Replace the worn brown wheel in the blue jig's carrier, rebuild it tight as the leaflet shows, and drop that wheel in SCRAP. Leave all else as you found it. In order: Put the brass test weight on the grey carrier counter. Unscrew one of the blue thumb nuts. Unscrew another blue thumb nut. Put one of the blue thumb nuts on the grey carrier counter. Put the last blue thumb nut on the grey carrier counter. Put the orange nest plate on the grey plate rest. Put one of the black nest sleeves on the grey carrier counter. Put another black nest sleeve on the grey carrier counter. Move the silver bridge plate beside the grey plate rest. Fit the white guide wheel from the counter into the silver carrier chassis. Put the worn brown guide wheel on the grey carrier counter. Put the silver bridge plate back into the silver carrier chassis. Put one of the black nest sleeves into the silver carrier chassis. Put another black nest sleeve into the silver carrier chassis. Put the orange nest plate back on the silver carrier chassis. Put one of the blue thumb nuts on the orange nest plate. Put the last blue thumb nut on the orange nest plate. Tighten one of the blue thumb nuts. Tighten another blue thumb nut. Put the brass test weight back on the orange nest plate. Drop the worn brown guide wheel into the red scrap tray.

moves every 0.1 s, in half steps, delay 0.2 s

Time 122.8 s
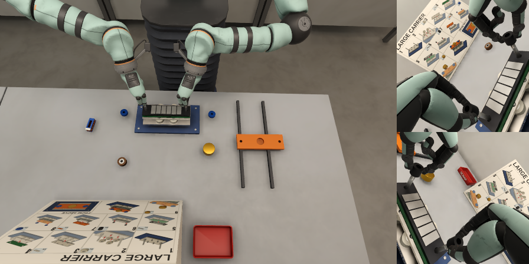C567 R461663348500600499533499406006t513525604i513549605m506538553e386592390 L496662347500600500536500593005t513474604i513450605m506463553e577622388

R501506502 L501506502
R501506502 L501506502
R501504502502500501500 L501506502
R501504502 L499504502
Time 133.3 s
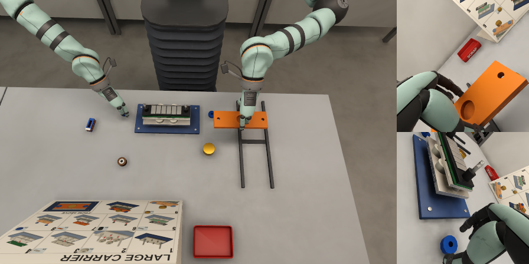C567 R437688353500600500563500423027t513512604i513566606m505536563e376597403 L536658331500600500500500600034t513493605i513430606m506463553e599614396

L381496537502502501500e408520465
L381500537e402518470
L383502537e400518480
L389506535499500502500e402516488
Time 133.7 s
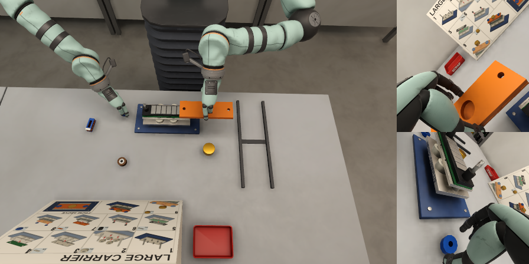C567 R437688353500600500563500423027t513512604i513566606m505536563e376597403 L509657338500600500501500600034t513493605i513430606m506462552e580620388

L401510532e410512495
L430518523
L461520515
R504496501 L485510509
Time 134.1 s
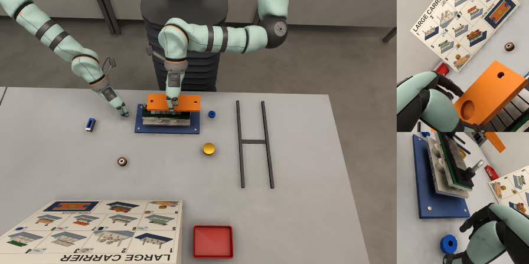C567 R437688353500600500563500423027t513512604i513566606m505536563e376597403 L484659345500600501501499600034t513493605i513430606m506462552e557624385

hold
hold
hold
hold
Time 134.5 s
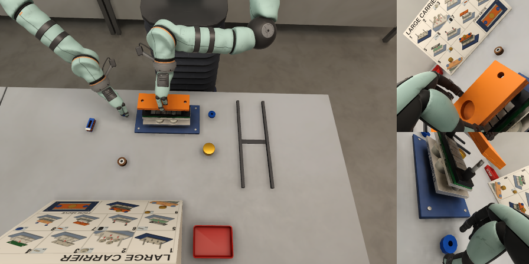C567 R437688353500600500563500423027t513512604i513566606m505536563e376597403 L478662347499600501501499600034t513493605i513430606m506462552e552625386

hold
L501502502498500499500
L501508502499500498500
L503510503
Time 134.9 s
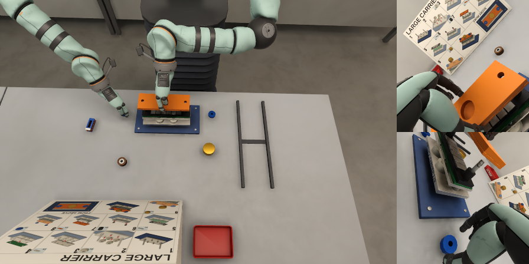C567 R437688353500600500563500423027t513512604i513566606m505536563e376597403 L478662347499600501501499600034t513493605i513430606m506462552e552625386

L503508503
hold
L501498502
hold
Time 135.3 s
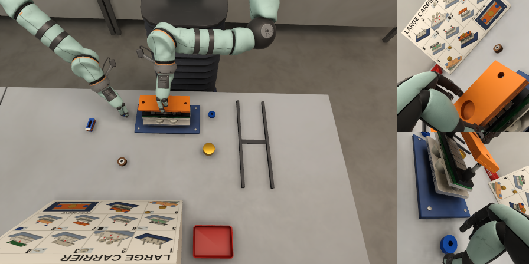C567 R437688353500600500563500423027t513512604i513566606m505536563e376597403 L478665347501600500501500600034t513493605i513430606m506462552e552626386

hold
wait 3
L504496501
hold
L503496503
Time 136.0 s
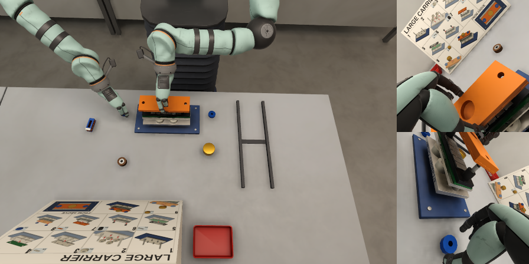C567 R437688353500600500563500423027t513512604i513566606m505536563e376597403 L478665347501600500501500600034t513493605i513430606m506462552e552626386

hold
hold
L501500502
L501502502
L501504502
